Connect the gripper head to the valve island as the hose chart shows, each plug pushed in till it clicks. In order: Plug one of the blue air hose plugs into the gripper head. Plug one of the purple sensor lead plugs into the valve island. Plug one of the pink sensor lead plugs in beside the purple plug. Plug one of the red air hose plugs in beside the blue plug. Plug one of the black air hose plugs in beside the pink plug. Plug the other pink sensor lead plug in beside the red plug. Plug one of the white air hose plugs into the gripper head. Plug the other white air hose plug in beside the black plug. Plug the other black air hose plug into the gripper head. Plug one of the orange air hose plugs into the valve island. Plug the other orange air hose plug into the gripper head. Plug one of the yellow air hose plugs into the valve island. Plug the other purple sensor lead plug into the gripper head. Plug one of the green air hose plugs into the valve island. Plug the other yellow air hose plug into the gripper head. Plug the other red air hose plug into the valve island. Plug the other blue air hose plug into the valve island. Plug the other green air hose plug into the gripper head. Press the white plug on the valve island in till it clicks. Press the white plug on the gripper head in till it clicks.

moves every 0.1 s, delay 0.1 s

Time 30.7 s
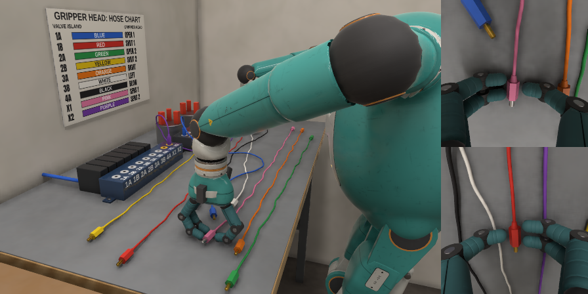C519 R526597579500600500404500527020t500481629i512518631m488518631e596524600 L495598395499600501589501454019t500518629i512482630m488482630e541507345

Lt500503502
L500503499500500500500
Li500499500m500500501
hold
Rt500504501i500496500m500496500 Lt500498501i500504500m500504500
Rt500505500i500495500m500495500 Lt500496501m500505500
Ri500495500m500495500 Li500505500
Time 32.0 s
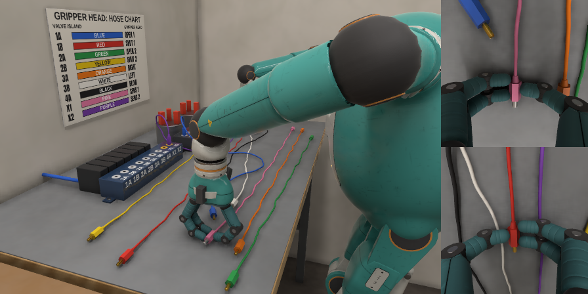C519 R526597579500600500404500527009t500486628i512512630m488512630e596524600 L495598395499600501588501453010t500515627i512488629m488488629e541507345

R500501500t500511494i500490495
R500499500t500512494m500490496 L500500500
R500493500t500513492i500489494m500489495 L500493500i500513493
R500486500 L500486500
R500483500t500514491i500487493m500488494 L500485500t500489494i500511494m500510496
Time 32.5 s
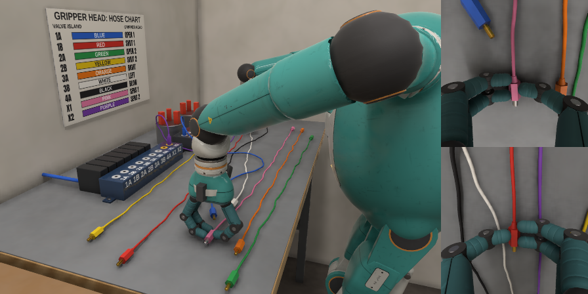C519 R526595579500600500404500527007t500487629i512511630m488511630e596524600 L495596395499600501588501453007t500513628i512488630m488489629e541506345

R500487499 L500488500t500491495i500510495m500509497
R500493500 L500493500
R500498500t500515490i500486492m500487493 L500497500
hold
Rt500516489i500486491m500486492
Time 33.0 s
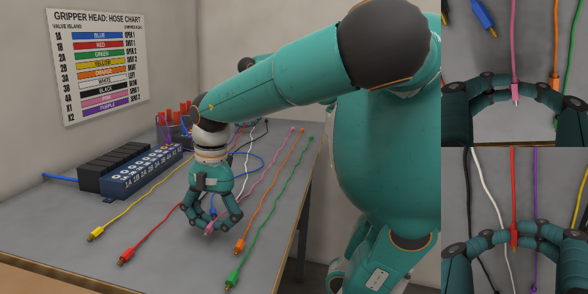C519 R526590579500600500404500527007t500487629i512511631m488511630e597521601 L495591395499600501588501453007t500513628i512489631m488489630e542503345

R499500500499500500500 L499500501
R497498499496501502500 L498498505503499499500
R495494496491502504500 L495494511507498498500
R490488492482503507500 L491487523514496495500
R483483488473504511500e513503504 L487482536522493492500
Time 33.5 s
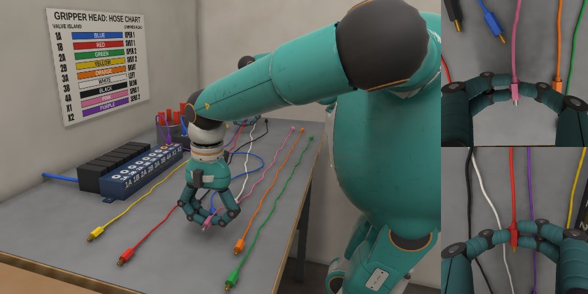C519 R524588577496599490404499529007t500487629i512511631m488511630e598521601 L494589399502600508589502455007t500513628i512489631m488489630e542503345

R478479485466506514500 L483478546528491491500
R475476482461507516500 L480475553532490490500t500489493i500510493m500509495
R474477480458507517500 L479475556534489489500t500488493i500511493m500510495
R474478479459508518500 L480476556534488489500t500487491i500512492m500511494
R475482479465511518500 L481479555532487491500t500485490i500513491m500512493
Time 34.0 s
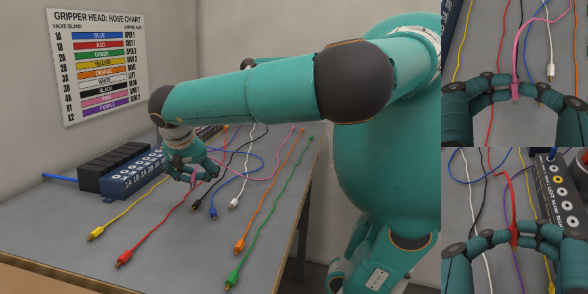C519 R509574565463560428410498544007t500487629i512511631m488511630e605534600 L483575431512574566597504478007t500513628i512489631m488489630e535517349

R476487479472514516500 L481483554530485495500
R477493479481519513500 L483490552525482499500
R479497479488523511500 L484495552521479502500e500529508
R480499479493525510500e518518495 L485499551518477504500
R481500479495525508500 L486501549516476505500
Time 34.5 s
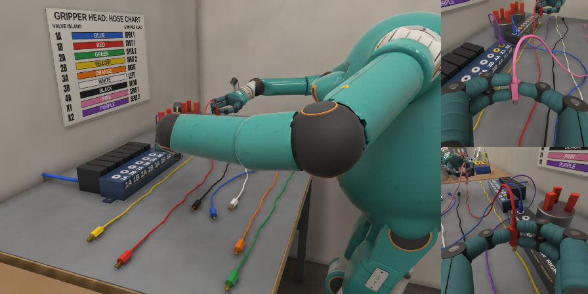C519 R495568554427522436433496574007t500487629i512511631m488511630e613550596 L473569461484537591599507514007t500513629i512489631m488489630e533534355

R484502481497523506500 L489503543513479504500
R485499483498519506500 L491500537511482504500
R486498484497517507500 L492501534510483504500
R484500483496519507500 L490503538511482504500
R481503485497521506500 L486505542512481504500e480524542
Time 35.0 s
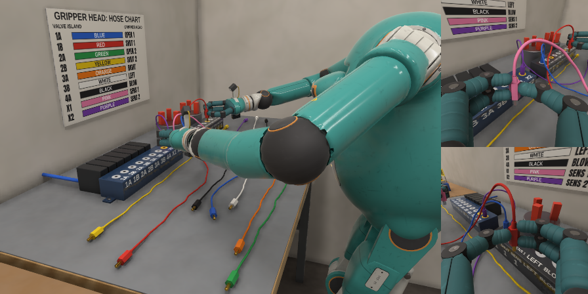C519 R487568546408510463463495593007t500487629i512511631m488511630e609546597 L466570480453517587588507546007t500513628i512489631m488489630e526539363

R478507488498518504500 L485508539509484503500e488533544
R477510490499513503500 L485510533506489502500e493530540
R478510493500507502500 L486509525504494502500
R481511495 L487510518
R486506498500501500500 L490507511500499500500
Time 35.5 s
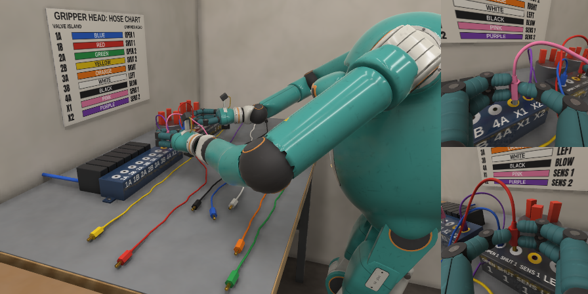C519 R475572541401504486486496599007t500487629i512511631m488511631e593547590 L458574498435503576576504564007t500513628i512489631m488489630e520552385

R492505499 L495505507
R496503499 L498503503
hold
hold
hold
hold
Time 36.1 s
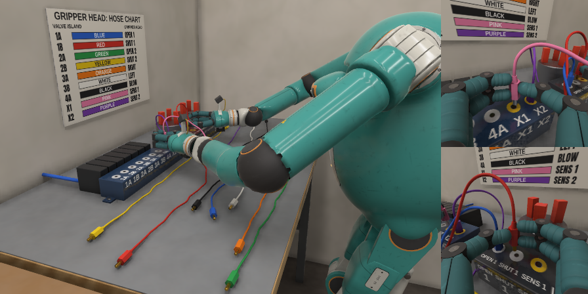C519 R471574540401504487486496599007t500487629i512511631m488511631e589549587 L456576501435503576576504565007t500513628i512489631m488489630e519555389

hold
hold
R500499500
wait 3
R501502501 L499502500498500500500
R501503502 L499504500497500501500
R501505503 L498505501497500501500
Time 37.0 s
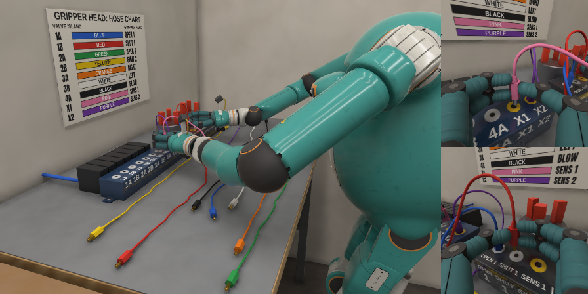C519 R472574541401504487486496599007t500487629i512511631m488511631e590549588 L456576501435504576576505565007t500513628i512489631m488489630e519554389

R501506502 L499506502497500500500
R500505501 L499505502
R498504500 L499506501
R499504499 L500506500
R500505499 L500505500
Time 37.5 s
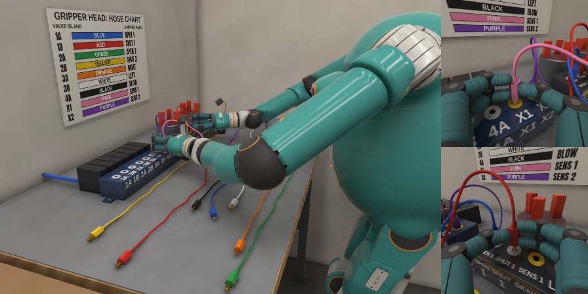C519 R472577541401504487486496599007t500487629i512511631m488511631e590551587 L455579502435506576576508565007t500513628i512489631m488489630e519554391

R500506500 L500505500
R500506500
hold
hold
R500507500 L500507500
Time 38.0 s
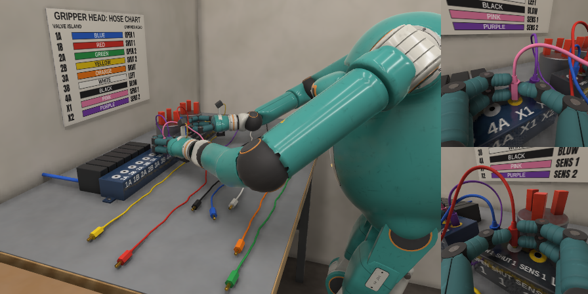C519 R471578541401504487487496599007t500487629i512511631m488511631e590552586 L455580502435506576576508565007t500513628i512489631m488489630e519555391

R501513500 L500513500
R501517501 L500518500t500486491i500514490
R500520501 L499522499
R500517500 L499519499t500485490i500513492
L499518499
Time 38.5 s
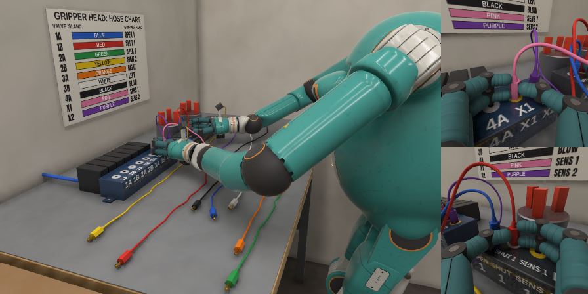C519 R471580541401502487487496599007t500487629i512511631m488511631e591555584 L455582502435505576576508565007t500513628i512489631m488489630e521558392

R500512500 L499513499
R501508500 L500508499
R501506500 L500505499
R500504500 L500504499
hold
